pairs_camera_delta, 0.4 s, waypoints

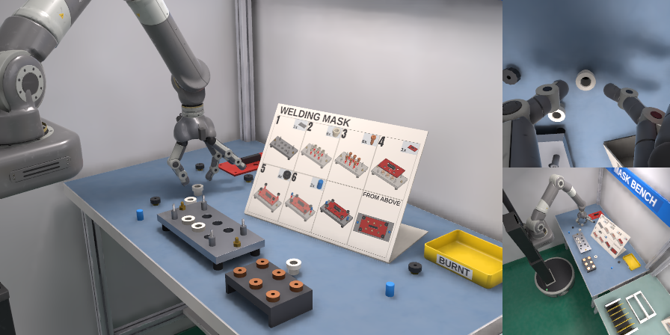R -150 22 1711, 3 93 36, 89 -19 42, 48, tips 0 -37 176, 30 123 158, 0 35 178, -30 125 156. Base. Camera 685, -3 -93 -36

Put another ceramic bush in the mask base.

position x=+0 y=+16 z=+7 grip=-9 thumb thumb_x=+0 thumb_y=+4 thumb_z=+0 index index_x=+0 index_y=+1 index_z=-1 middle middle_x=+0 middle_y=-5 middle_z=+0 ring ring_x=+0 ring_y=+0 ring_z=+0 | base forward=+0 left=+0 turn_left=+0.0
